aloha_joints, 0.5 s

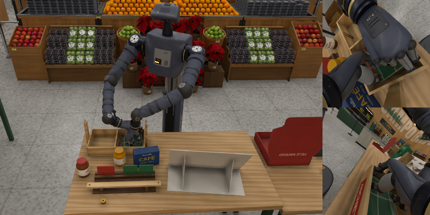R joints 49 15 -68 50 118 -78 -105, 473 2 55, -21 38 -90, -44 79 44, 22, tips 15 28 124, 23 65 126, 6 66 125, -10 40 66, -22 39 60. L joints 76 12 -109 63 88 -54 -8, 557 48 56, -21 38 -90, -44 78 44, 22, tips 15 -28 124, 24 -66 126, 7 -66 125, -10 -40 66, -21 -40 62. Torso joints 849. Base. Camera 1705 767 1231, -75 -36 -56, -45 89 2
[1.318, 0.214, -1.895, 1.100, 1.538, -0.936, -0.137, 0.23, 0.015, -0.028, 0.124, 0.024, -0.066, 0.126, 0.007, -0.066, 0.125, -0.010, -0.040, 0.066, -0.021, -0.040, 0.062, 0.856, 0.260, -1.183, 0.870, 2.066, -1.368, -1.827, 0.23, 0.015, 0.028, 0.124, 0.023, 0.065, 0.126, 0.006, 0.066, 0.125, -0.010, 0.040, 0.066, -0.022, 0.039, 0.060, 0.849, 0.000, 0.000, 0.000]

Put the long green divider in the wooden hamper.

[1.451, 0.345, -1.825, 1.322, 1.560, -0.904, -0.080, 0.23, 0.015, -0.028, 0.124, 0.024, -0.066, 0.125, 0.007, -0.065, 0.125, -0.010, -0.040, 0.066, -0.021, -0.040, 0.060, 0.998, 0.399, -1.226, 1.220, 1.982, -1.318, -1.497, 0.23, 0.015, 0.028, 0.124, 0.023, 0.066, 0.125, 0.006, 0.066, 0.125, -0.010, 0.040, 0.066, -0.021, 0.039, 0.060, 0.849, 0.000, 0.000, -0.001]
